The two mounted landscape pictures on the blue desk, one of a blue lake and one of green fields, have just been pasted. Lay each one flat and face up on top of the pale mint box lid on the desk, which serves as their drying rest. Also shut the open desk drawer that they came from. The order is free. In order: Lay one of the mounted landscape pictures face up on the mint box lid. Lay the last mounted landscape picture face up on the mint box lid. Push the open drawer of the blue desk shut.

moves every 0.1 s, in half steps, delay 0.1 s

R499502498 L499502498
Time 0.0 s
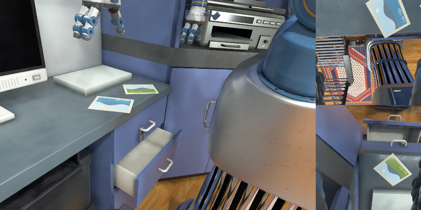C527 R543518459500600500448500414114t500428616i515570617m485570617e599412447 L468514389499600500552500585115t500572616i515429617m485429617e519417349

L489502481
L473500453
L463500436
R500500496 L463500432
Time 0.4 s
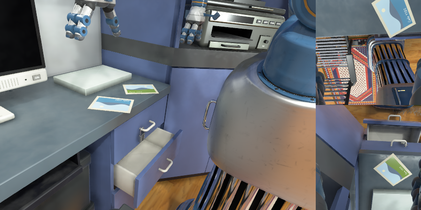C527 R543518459500600499448499414114t500428616i515570617m485570617e599412448 L464513383499600500552500585115t500572616i515429617m485429617e518417347

L463502432
L462502434
L472504452
R498502497 L487504478
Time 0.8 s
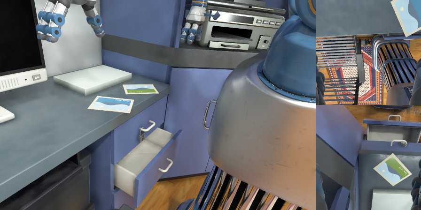C527 R543518459500600500448499414114t500428616i515570617m485570617e599412447 L456513369499600500552500585115t500572616i515429617m485429617e515418341

hold
hold
hold
hold
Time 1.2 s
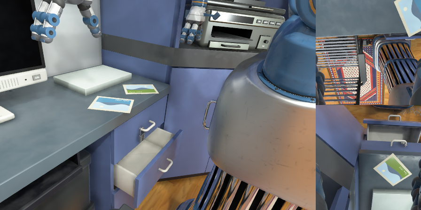C527 R543518459500600500448499414114t500428616i515570617m485570617e599412447 L455513368499600500552500585115t500572616i515429617m485429617e514419340

L498504497
L500504496
hold
hold
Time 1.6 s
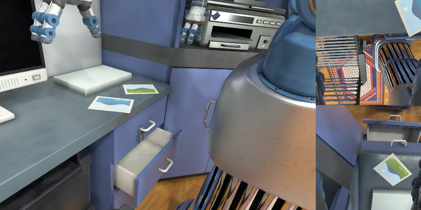C527 R543518459500600500448499414114t500428616i515570617m485570617e599412447 L455514367499600500552500585115t500572616i515429617m485429617e514419340

hold
R497502495
R486508487498504504500
R468518472493508508500
R446528455489514513500e468516509
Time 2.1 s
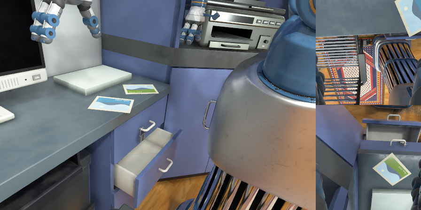C527 R542519458498600499447498415114t500428616i515570617m485570617e598413448 L455514367499600500552500585115t500572616i515429617m485429617e514419340

R426538437482520517500e451520508
R412546420479528519500e438528508
R402552407477536520500e426534504
R397558398475542521500e416540495
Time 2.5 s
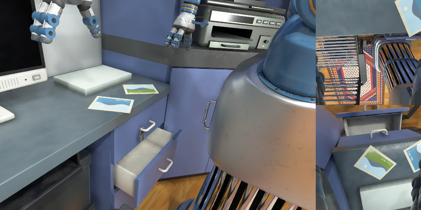C527 R526526446485598488436481425114t500428616i515570617m485570617e586417449 L455514367499600500552500585115t500572616i515429617m485429617e514419340

R397562395475548521500e409546483
R403568397476552519500e407552471
R413574402480556517500
R428578412484560516500
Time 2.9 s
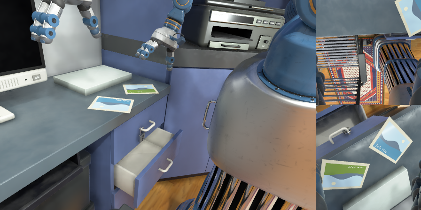C527 R504540424465592479419460457114t500428616i515570617m485570617e564427443 L455514367499600500552500585115t500572616i515429617m485429617e514419340

R442580425488560516500
R459580441496556516500
R475574457503552517500
R487564473506548518500e451558424
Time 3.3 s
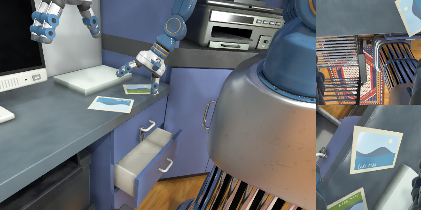C527 R491557409448585491415448498114t500428616i515570617m485570617e544441427 L455514367499600500552500585115t500572616i515429617m485429617e514419340

R495554484508540518500e462554427
R502544492510532517500e473548437
R503532498510526517500e480542447 L499504498
R504522500508520514500e488532456
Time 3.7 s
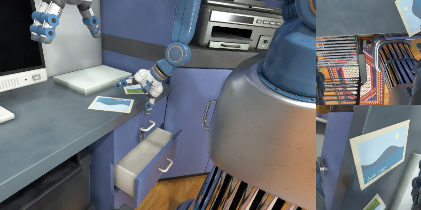C527 R489569405438578513425437520114t500428616i515570617m485570617e535453409 L455514367499600500552500585115t500572616i515429617m485429617e514419340

R504514500506514510500e493520476
R502508499
hold
R499504498502500499500 L499502498
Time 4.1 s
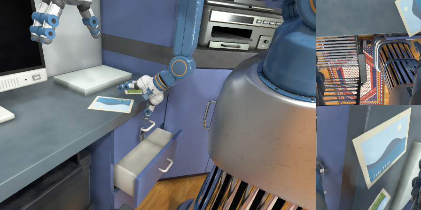C527 R490572405434572523433430525114t500428616i515570617m485570617e533458401 L455514367499600500552500585115t500572616i515429617m485429617e514419340

hold
hold
hold
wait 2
R500502496
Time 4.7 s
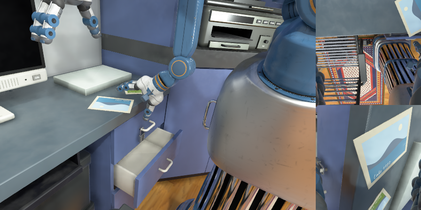C527 R490572405434572524433430525114t500428616i515570617m485570617e533458401 L455514367499600500552500585115t500572616i515429617m485429617e514419340

hold
hold
hold
R490526503t500503500i500496500m500496500
R482550506t500510500i500490500m500490500
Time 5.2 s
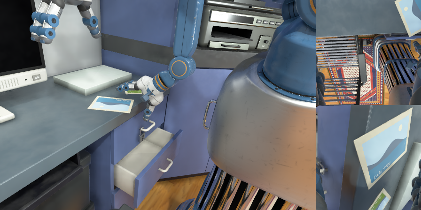C527 R490572405434572524433430525114t500428616i515570617m485570617e533458401 L455514367499600500552500585115t500572616i515429617m485429617e514419340

R482560508t500507502i500498501m500498501
R483556507t500510503i500493502m500493502
R490540503t500501499i500498499m500498499
R501522497t500501499i500498499m500498499
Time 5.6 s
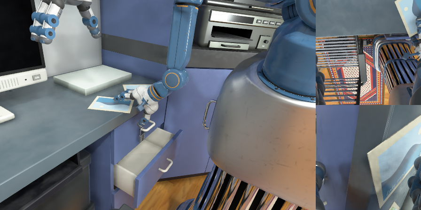C527 R486584407435572524432430525107t500436617i515565618m485565618e530470402 L455514367499600500552500585115t500572616i515429617m485429617e514419340

R518510487t500499498i500499498m500499498
R535506477t500500499i500501500m500501500
R539504472t500501501i500498501m500498501
R534502475t500503501i500496501m500496501
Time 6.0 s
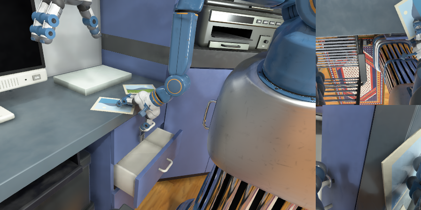C527 R490586405434572524433430525103t500437616i515563617m485563617e530472400 L455514367499600500552500585115t500572616i515429617m485429617e514419340

R521492485
R508486493
R498490497t500502500
Rt500502500i500498500m500498500
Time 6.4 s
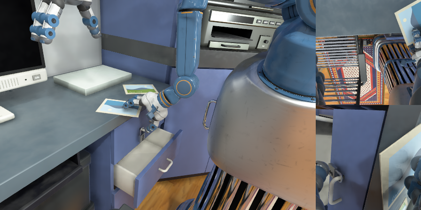C527 R495585402434572524433430525097t500440617i515560618m485560618e530470398 L455514367499600500552500585115t500572616i515429617m485429617e514419340

Rt500499500i500500499m500500499
Rt500508501i500493501m500493501
R500500500501498502500t500499498i500500499m500500499
R499496503503494510500t500504498i500495499m500495499
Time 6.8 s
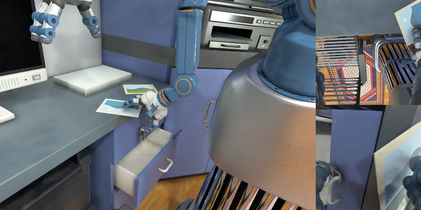C527 R495584402434572523433430524091t500443618i515557618m485557618e530470398 L455514367499600500552500585115t500572616i515429617m485429617e514419340

R498492504504490519500t500506498i500491499m500491499
R498494504503488521500t500509499i500490499m500490499
R498496504504488523500t500511500i500488500m500488500
R499496505504488523500t500512500i500488500m500488500
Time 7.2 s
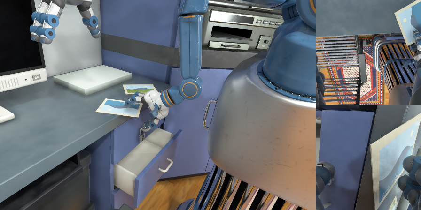C527 R495582403424562520441421518077t500449616i515549617m485549617e530473399 L455514367499600500552500585115t500572616i515429617m485429617e514419340

R499494505504486523500t500512500i500488500m500488500
R498494504506486522500t500512500i500488500m500488500
R498492504506488522500t500512500i500488500m500488500
R499492503504488523500t500512500i500488500m500488500
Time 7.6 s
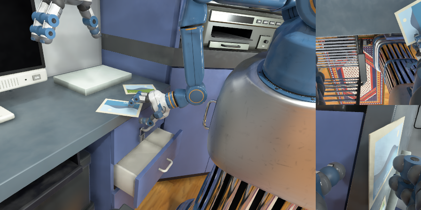C527 R495581404413547514454412509052t500462616i515537617m485537617e530479400 L455514367499600500552500585115t500572616i515429617m485429617e514419340

R499492503503488521500t500512500i500488500m500488500
R497496502503492512500t500512500i500488500m500488500
R494500501t500507498i500495498m500495498
R495500499501500502500t500502500i500498500m500498500
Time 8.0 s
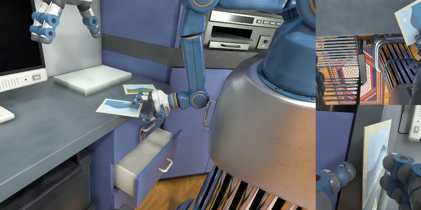C527 R495579405407536508464407504028t500474616i515525618m485525618e530485399 L455514367499600500552500585115t500572616i515429617m485429617e514419340

Rt500502499i500498499m500498499
R499502498t500509496i500492497m500492497
Rt500502500i500499500m500498500
Rt500502499i500498499m500498499
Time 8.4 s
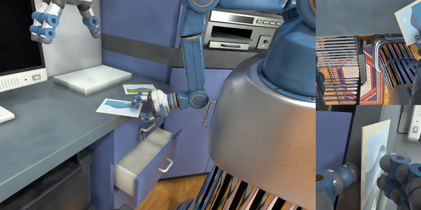C527 R494579405407535508465406504018t500479614i515521616m485521616e530485399 L455514367499600500552500585115t500572616i515429617m485429617e514419340

Rt500498502i500501502m500501502
Rt500502501i500498501m500498501
Ri500497501m500497501
Rt500504500i500496500m500496500
Rt500504500i500495500m500495500
Rt500504500i500495500m500495500
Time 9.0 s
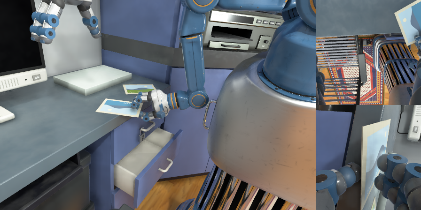C527 R494579405407535508465406504014t500481615i515519617m485518617e530485400 L455514367499600500552500585115t500572616i515429617m485429617e514419340

Rt500504500i500495500m500495500
Rt500504501i500493503m500493503
Rt500504500i500493502m500493502
Rt500505500i500492500m500493500
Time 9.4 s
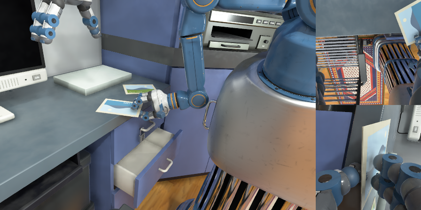C527 R494579405407535508465406504006t500485616i515514619m485514619e530485400 L455514367499600500552500585115t500572616i515429617m485429617e514419340

Rt500505500m500492498
Rt500502498i500497498m500496498
Rt500505497i500496498m500496498
Rt500507494i500495497m500495497
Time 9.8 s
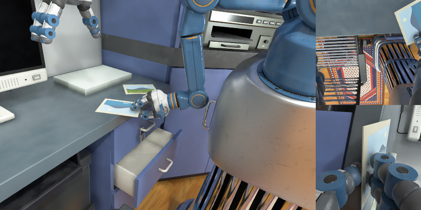C527 R494579405407535508465406504000t500487617i515510620m485510620e530485400 L455514367499600500552500585115t500572616i515429617m485429617e514419340

hold
R499498498t500506496i500495498
R497476499m500495498
R496450500
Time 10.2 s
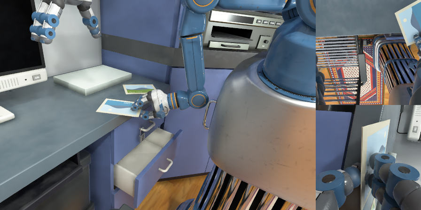C527 R494578405407535508465406504000t500488615i515510620m485510620e530484400 L455514367499600500552500585115t500572616i515429617m485429617e514419340

R496440500
R492438502
R485430506
R475422512
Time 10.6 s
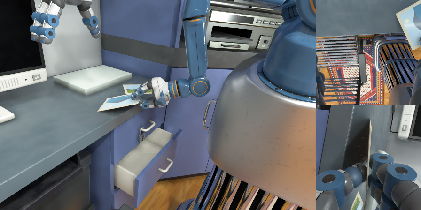C527 R493566406407535508465406504000t500489615i515508620m485509620e530471400 L455514367499600500552500585115t500572616i515429617m485429617e514419340

R469422530500504500500
R467434551500508500500e522430529
R467462575500514500500
R466486589500520500500
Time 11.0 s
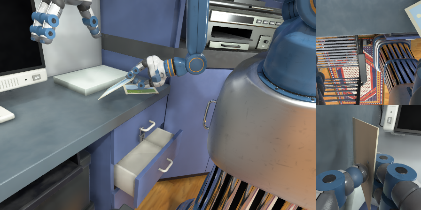C527 R487549413407536511465407505000t500489615i515509620m485509620e534454404 L455514367499600500552500585115t500572616i515429617m485429617e514419340

R468498593500522500500
R471500593503522501500
R474500594503522501500
R474500594500522500500
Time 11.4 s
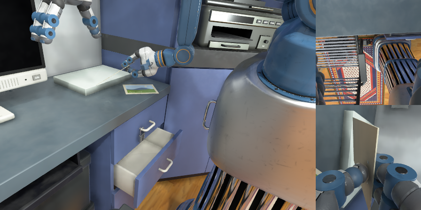C527 R480547434410535526466406510000t500489615i515509620m485509620e535452413 L455514367499600500552500585115t500572616i515429617m485429617e514419340

R473502597500524500500
R470502596500522500500
R469502590500522500500
R468504581500520500500
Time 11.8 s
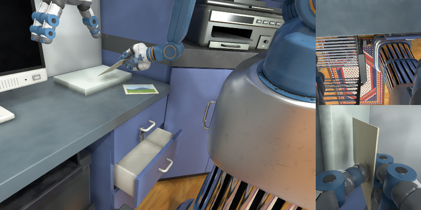C527 R474547456416535541468406516000t500489615i515509620m485509620e536454421 L455514367499600500552500585115t500572616i515429617m485429617e514419340

R461514560500512500500
R459522538
R481530511498500497500
R508538491497500490500
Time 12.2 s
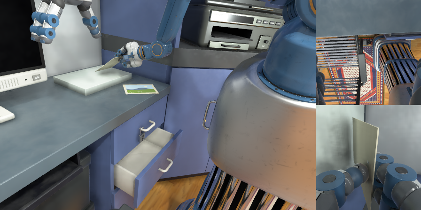C527 R466550470420535549470406519000t500489615i515509620m485509620e535461426 L455514367499600500552500585115t500572616i515429617m485429617e514419340

R519540484496500489500e498510501
R517540485493500488500e499512505
R514542487491500484500e501508509
R510544490491500484500e501512513
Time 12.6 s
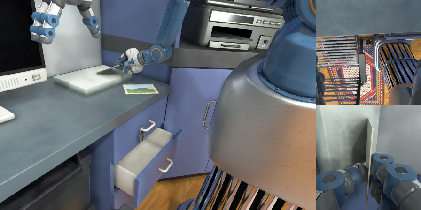C527 R469558469423543547463410523000t500489615i515509620m485509620e535464425 L455514367499600500552500585115t500572616i515429617m485429617e514419340

R509544492491498484500e502512515
R509542495491500484500
R505528497494500490500
R501512497497500495500m500496498
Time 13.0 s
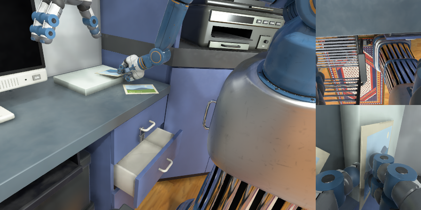C527 R471567468429555543453416529000t500486616i515510620m485510620e534467426 L455514367499600500552500585115t500572616i515429617m485429617e514419340

hold
hold
R499510498495500491500t500507496i500496498m500497498
R497516499491500484500t500502499i500499500m500499500
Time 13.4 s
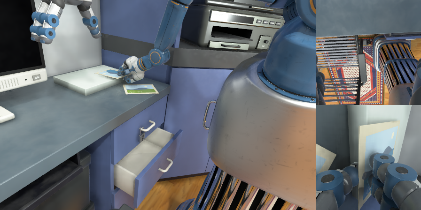C527 R471568467429556543452417530001t500486617i515510620m485510620e534467426 L455514367499600500552500585115t500572616i515429617m485429617e514419340

R496516498490500483500t500500499i500500499m500500499
R496512498491500484500t500500499i500504498m500504498
R499506498494500490500t500501498i500502496m500502496
R502506496496500493500t500500499i500503497m500504498
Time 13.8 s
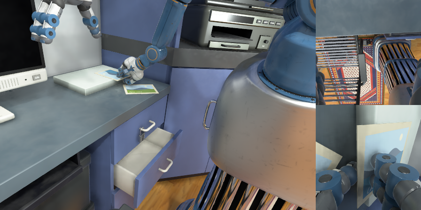C527 R471570468435566539444425535008t500482618i515512621m485513621e535466427 L455514367499600500552500585115t500572616i515429617m485429617e514419340

R511504491494500490500t500497499i500505498m500506499
R520502486494500485500t500492499i500510498m500511499
R523498484493500483500t500493498i500509497m500509497
R520492486490500483500t500496499i500508497m500505497
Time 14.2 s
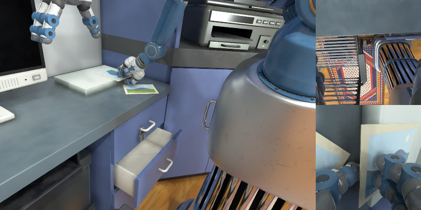C527 R473571466441572536439430538016t500480617i515519618m485519619e535464427 L455514367499600500552500585115t500572616i515429617m485429617e514419340

R508484493489500481500i500503499m500501499
R497480499490500483500i500500501
R482484508494500490500i500498501m500499501
R471492514i500498501
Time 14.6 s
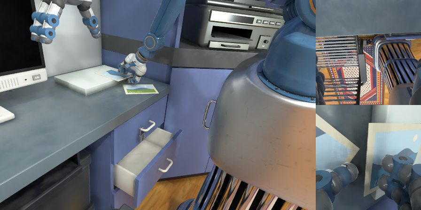C527 R475568465451582530431442543026t500476616i515525616m485524617e536458427 L455514367499600500552500585115t500572616i515429617m485429617e514419340

R469496518
R471494517
R475492512
R478492510
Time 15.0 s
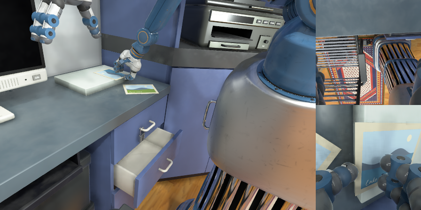C527 R469566469452583529429444543024t500476616i515523617m485523617e536461428 L455514367499600500552500585115t500572616i515429617m485429617e514419340

R482496508
R485498506
R485498506t500501500
R489498504
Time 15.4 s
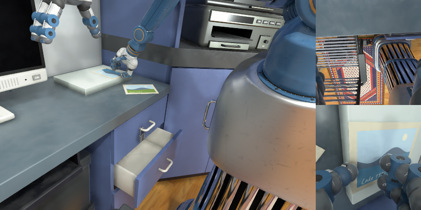C527 R465564471452583529429444543024t500476616i515523617m485523617e536463428 L455514367499600500552500585115t500572616i515429617m485429617e514419340

R502496499
R514496492
R513496490
R505500493
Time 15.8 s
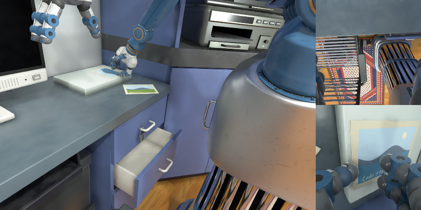C527 R465563472452583529430444543023t500476616i515523617m485523617e536462429 L455514367499600500552500585115t500572616i515429617m485429617e514419340

hold
hold
R523474484t500496500i500503500m500503500
R550450471t500491500i500508500m500508500
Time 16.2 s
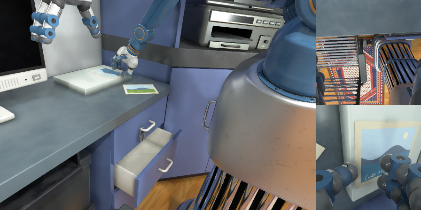C527 R466563471452583529430444543023t500477616i515523617m485523617e536461428 L455514367499600500552500585115t500572616i515429617m485429617e514419340

R572460461503494505500t500486500i500514500m500514500
R589488455505488509500t500482500i500518500m500518500
R599504456503486510500t500480500i500520500m500520500
R602510457504484511500t500480500i500521500m500521500
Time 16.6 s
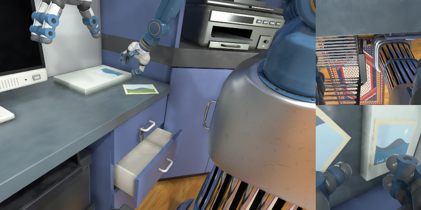C527 R481556463448580529430440539045t500465616i515533617m485533618e542446429 L455514367499600500552500585115t500572616i515429617m485429617e514419340

R604514456504484511500t500480500i500521500m500521500
R603520454504486511500t500480500i500520500m500519500
R585536462505488509500t500485500i500517500m500516500
R563554473504490507500t500489499m500512499
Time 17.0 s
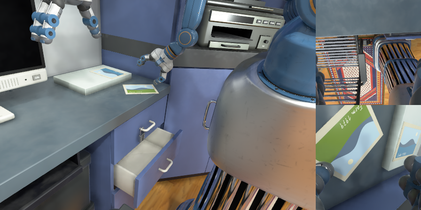C527 R504558454438574525432433529089t500443617i515555618m485555618e547442436 L455514367499600500552500585115t500572616i515429617m485429617e514419340

R533570485t500493499i500507499
R509574495e478578518
R500548500t500498500e488550512
R500516500500500500500e500518512
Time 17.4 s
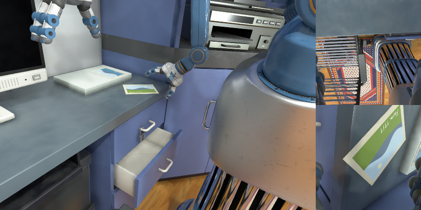C527 R512572450434572524433430524111t500432616i515566618m485566618e542457440 L455514367499600500552500585115t500572616i515429617m485429617e514419340

hold
hold
R489526502
R480548505
